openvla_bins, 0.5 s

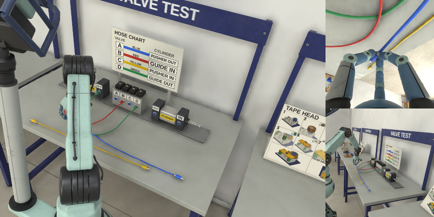R -493 46 1439, -38 68 63, -31 54 -78, 7, tips 0 -20 148, 6 2 145, -7 4 146. Base. Camera 1032, 11 -79 -60

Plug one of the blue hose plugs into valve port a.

157 88 105 124 149 142 9 128 128 128 128 128 128 128 128 128 128 128 128
